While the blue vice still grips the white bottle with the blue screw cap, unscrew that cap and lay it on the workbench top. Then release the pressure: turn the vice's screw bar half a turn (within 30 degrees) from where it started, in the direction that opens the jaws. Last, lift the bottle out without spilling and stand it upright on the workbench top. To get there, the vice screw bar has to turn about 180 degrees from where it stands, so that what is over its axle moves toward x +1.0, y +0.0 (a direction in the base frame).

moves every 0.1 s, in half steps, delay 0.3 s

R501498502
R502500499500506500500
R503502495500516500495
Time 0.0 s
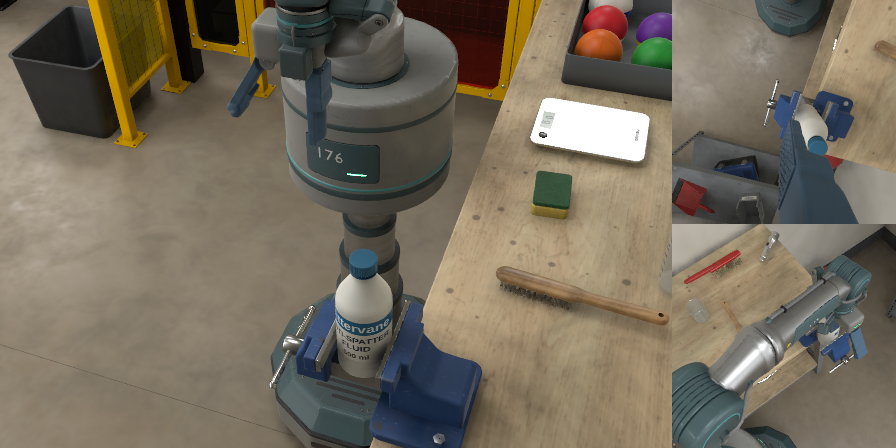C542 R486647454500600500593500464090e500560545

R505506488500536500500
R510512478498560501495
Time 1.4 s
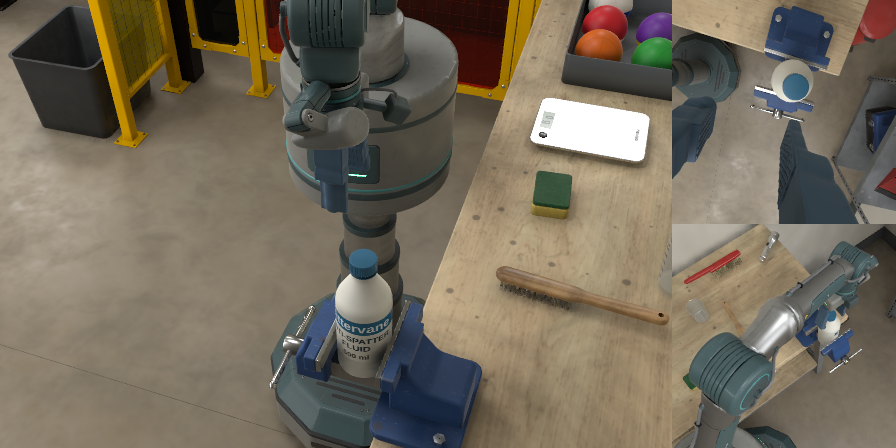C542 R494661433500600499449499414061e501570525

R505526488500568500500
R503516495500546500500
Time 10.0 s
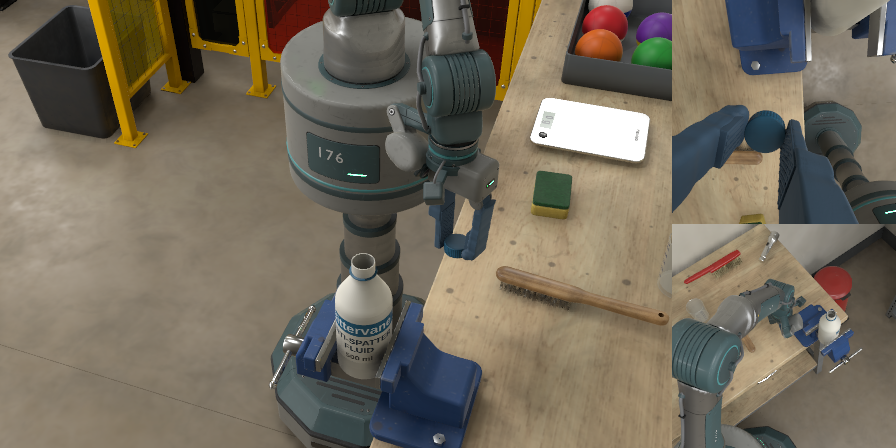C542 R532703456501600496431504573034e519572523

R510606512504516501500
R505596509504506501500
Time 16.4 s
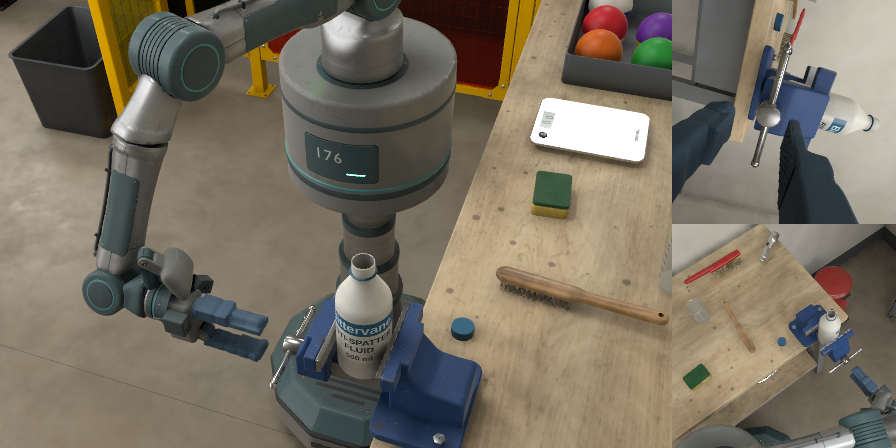C542 R466727444593500464500400500046e439647505

R552500485
R540500488
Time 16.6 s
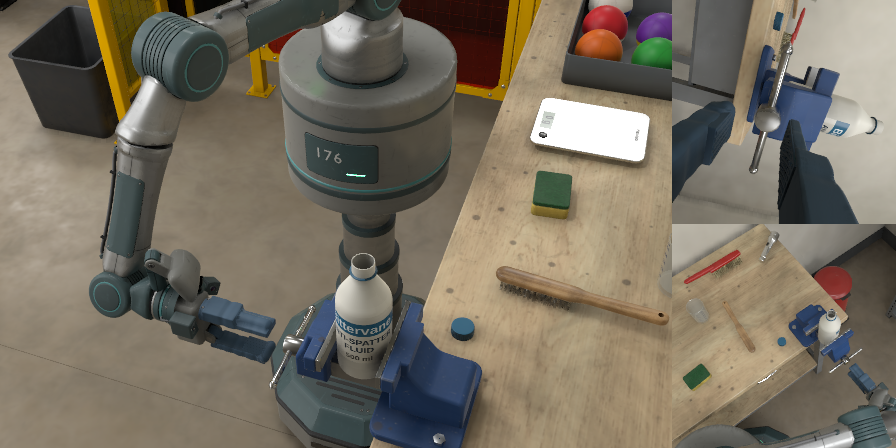C542 R469727442593500464500400500046e441646503

R525498493500500500460
R511500497500500500460
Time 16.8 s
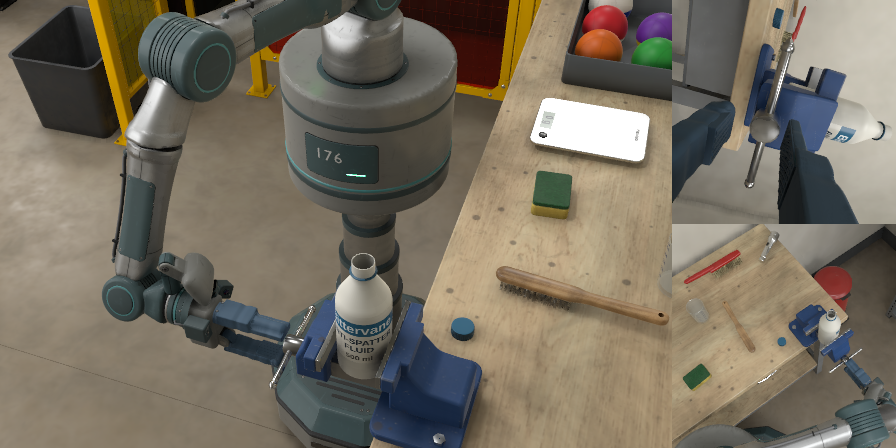C542 R475727440593500464500400500046e444645501

R504504501500500500460
R502502501500500500464
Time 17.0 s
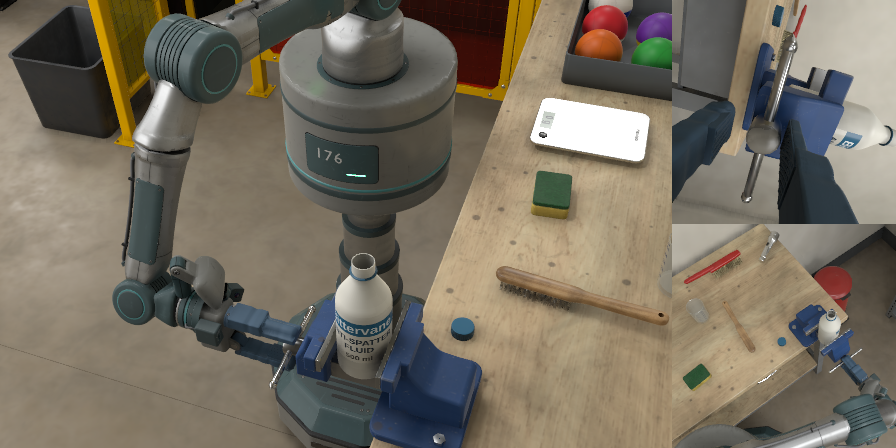C542 R478727439593500464500400500046e445645500

hold
hold
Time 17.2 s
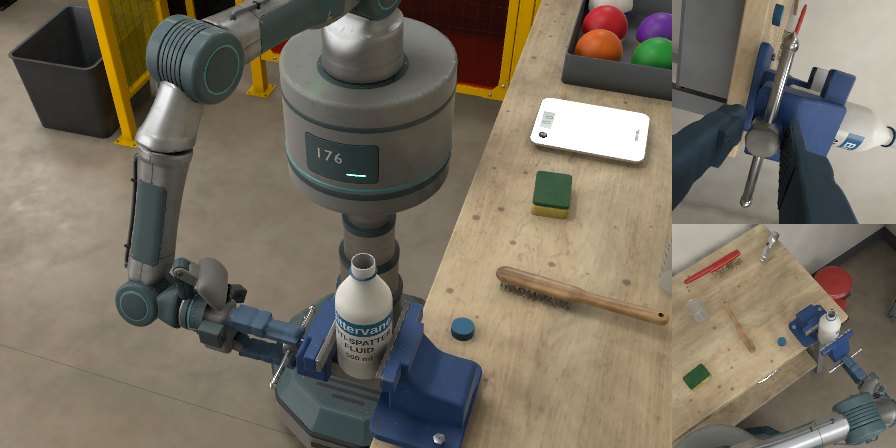C542 R478728439593500464500400500029e445645499

hold
hold
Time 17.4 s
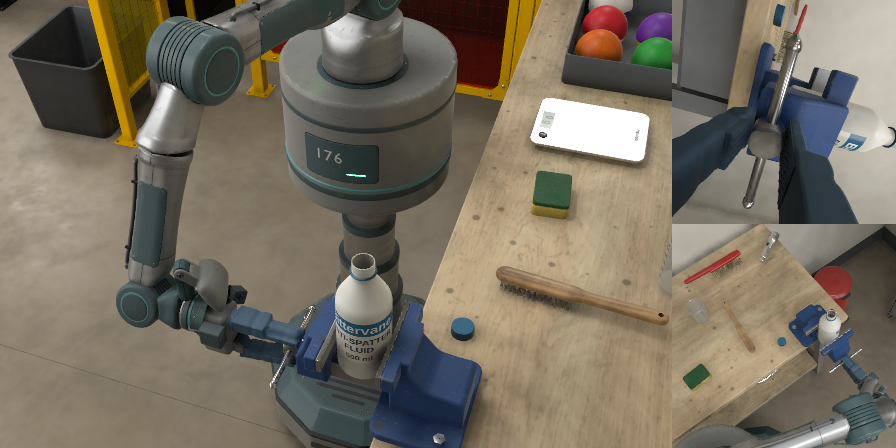C542 R478728439593500464500400500029e445646499

hold
hold
R501498502
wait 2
R498498501513500496500
R498498499528500490500
R497500497554500480500
R496500495575500471500
R496504493590500467500
